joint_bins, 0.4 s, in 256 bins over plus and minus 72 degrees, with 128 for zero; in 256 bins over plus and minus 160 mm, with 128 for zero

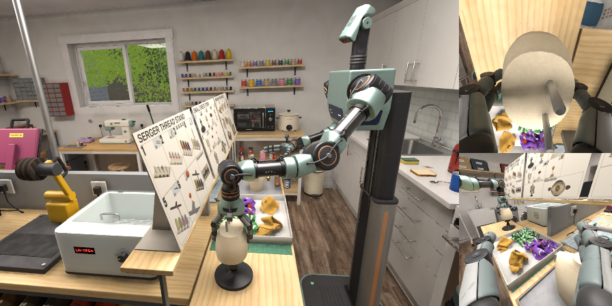R joints -33 33 109 137 -43 -25, 391 -189 261, 64 77 0, 77 -64 0, 126, tips 0 -75 146, 12 74 147, -12 74 147. L joints 40 28 49 20 -92 162, 573 500 170, 0 1 -100, 100 0 0, 100, tips 0 61 146, 12 -56 147, -12 -56 147. Torso joints 931. Base. Camera 475 1219 692, 13 -95 -29, -99 -12 -4

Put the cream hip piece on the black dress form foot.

128 128 128 128 128 128 255 128 128 128 128 128 128 128 128 128 129 127 124 127 131 127 173 128 128 128 128 128 128 128 128 128 128 128 128 128
